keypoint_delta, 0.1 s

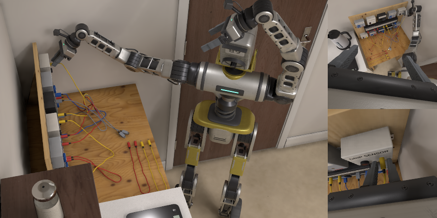R -454 1363 1625, -66 73 -17, -26 -1 97, 22. L 196 911 1232, -73 67 14, 29 12 95, 110. Base. Camera 1646, 3 71 70, 100 -5 0

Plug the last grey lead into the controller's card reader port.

R505497502503500494500500504 L500500500 B500500500
